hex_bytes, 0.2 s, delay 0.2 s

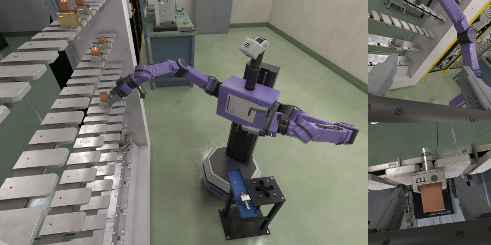R -366 561 831, -82 56 -11, 14 0 -99, 76. L 280 549 651, -83 14 55, 46 -39 80, 94. Camera 1706, 0 66 75, 100 0 0

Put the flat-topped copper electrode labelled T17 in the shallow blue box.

7FE807834800800800304800800800800800800000
